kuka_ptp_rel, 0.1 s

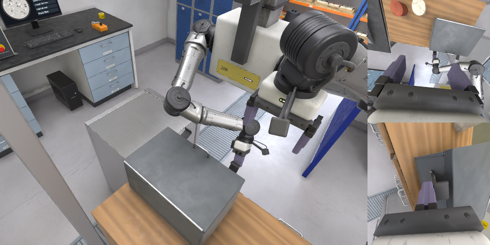R joints 68 -15 -117 105 -150 89 39, 278 191 215, 53 21 -82, 84 1 54, 0. L joints 121 42 -90 77 109 -115 39, 542 304 716, 0 0 -100, 0 -100 0, 94. Torso joints 630. Base. Camera 893 355 1024, -56 -44 -70, -65 75 5

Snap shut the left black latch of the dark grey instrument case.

R: PTP_REL {A1 0.50, A2 0.49, A3 0.46, A4 -0.24, A5 0.35, A6 -0.63, A7 -0.69}
L: PTP_REL {A1 0.00, A2 0.03, A3 0.00, A4 0.05, A5 0.02, A6 0.00, A7 0.03}
